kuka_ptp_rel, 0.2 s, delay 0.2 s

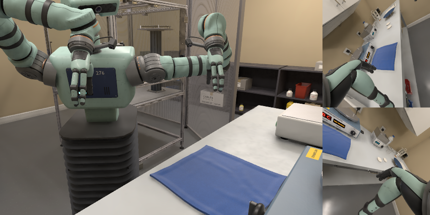R joints 142 37 -93 104 -116 91 -109, 466 61 1043, -1 0 -100, 100 0 -1, 81, tips 13 -10 103, 18 89 104, 3 90 105. L joints -31 83 80 128 129 -105 60, 350 421 1044, -1 0 -100, -100 0 1, 81, tips 13 10 103, 18 -89 104, 3 -90 105. Torso joints 154. Camera 1035 221 1181, -96 6 -29, 6 100 0

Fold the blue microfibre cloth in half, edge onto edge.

R: PTP_REL {A1 2.97, A2 0.60, A3 -0.01, A4 1.05, A5 0.77, A6 0.67, A7 0.44}
L: PTP_REL {A1 -1.86, A2 -1.19, A3 4.61, A4 0.47, A5 1.85, A6 -0.38, A7 -0.23}
SET_torso({t1 -18.0})
